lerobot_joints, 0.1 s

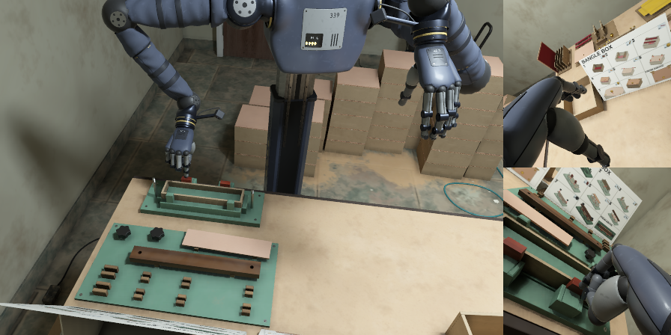R joints 27 91 -110 127 -53 -65 142, 257 -410 78, 31 -5 -95, 91 -26 31, 0, tips 21 44 80, 17 48 125, 6 44 74, -10 40 66, -22 39 60. L joints 77 14 -44 97 40 -115 51, 573 64 464, 0 0 -100, -100 0 0, 96, tips 15 12 123, 21 -106 124, 4 -106 125, -13 -107 122, -28 -104 102. Torso joints 794. Base. Camera 1207 -367 902, -75 13 -65, 14 99 3
{"right_j1.pos": 26.8, "right_j2.pos": 90.8, "right_j3.pos": -110.5, "right_j4.pos": 126.6, "right_j5.pos": -53.4, "right_j6.pos": -65.0, "right_j7.pos": 142.0, "right_grip.pos": 0, "right_thumb_x.pos": 20.9, "right_thumb_y.pos": 43.9, "right_thumb_z.pos": 80.3, "right_index_x.pos": 17.1, "right_index_y.pos": 48.5, "right_index_z.pos": 124.7, "right_middle_x.pos": 6.0, "right_middle_y.pos": 43.6, "right_middle_z.pos": 74.3, "right_ring_x.pos": -10.2, "right_ring_y.pos": 40.4, "right_ring_z.pos": 66.4, "right_little_x.pos": -22.5, "right_little_y.pos": 39.0, "right_little_z.pos": 59.9, "left_j1.pos": 77.4, "left_j2.pos": 14.0, "left_j3.pos": -44.3, "left_j4.pos": 97.0, "left_j5.pos": 40.2, "left_j6.pos": -115.1, "left_j7.pos": 50.9, "left_grip.pos": 100, "left_thumb_x.pos": 15.1, "left_thumb_y.pos": 12.0, "left_thumb_z.pos": 123.1, "left_index_x.pos": 21.1, "left_index_y.pos": -105.7, "left_index_z.pos": 124.2, "left_middle_x.pos": 4.0, "left_middle_y.pos": -106.2, "left_middle_z.pos": 125.3, "left_ring_x.pos": -12.5, "left_ring_y.pos": -106.9, "left_ring_z.pos": 121.5, "left_little_x.pos": -28.1, "left_little_y.pos": -104.4, "left_little_z.pos": 102.2, "t1.pos": 793.5, "forward.pos": 0.0, "left.pos": 0.0, "turn_left.pos": 0.0}

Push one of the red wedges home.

{"right_j1.pos": 27.1, "right_j2.pos": 91.0, "right_j3.pos": -110.0, "right_j4.pos": 126.6, "right_j5.pos": -51.7, "right_j6.pos": -63.3, "right_j7.pos": 140.9, "right_grip.pos": 0, "right_thumb_x.pos": 21.6, "right_thumb_y.pos": 44.4, "right_thumb_z.pos": 80.9, "right_index_x.pos": 17.0, "right_index_y.pos": 47.7, "right_index_z.pos": 124.8, "right_middle_x.pos": 5.8, "right_middle_y.pos": 43.7, "right_middle_z.pos": 75.1, "right_ring_x.pos": -9.8, "right_ring_y.pos": 40.1, "right_ring_z.pos": 66.6, "right_little_x.pos": -22.2, "right_little_y.pos": 38.4, "right_little_z.pos": 60.2, "left_j1.pos": 77.7, "left_j2.pos": 13.7, "left_j3.pos": -44.4, "left_j4.pos": 96.5, "left_j5.pos": 40.2, "left_j6.pos": -115.0, "left_j7.pos": 50.8, "left_grip.pos": 100, "left_thumb_x.pos": 15.1, "left_thumb_y.pos": 12.0, "left_thumb_z.pos": 123.1, "left_index_x.pos": 21.1, "left_index_y.pos": -105.7, "left_index_z.pos": 124.2, "left_middle_x.pos": 4.0, "left_middle_y.pos": -106.2, "left_middle_z.pos": 125.3, "left_ring_x.pos": -12.6, "left_ring_y.pos": -106.9, "left_ring_z.pos": 121.5, "left_little_x.pos": -28.2, "left_little_y.pos": -104.4, "left_little_z.pos": 102.2, "t1.pos": 792.5, "forward.pos": 0.0, "left.pos": 0.0, "turn_left.pos": 0.0}
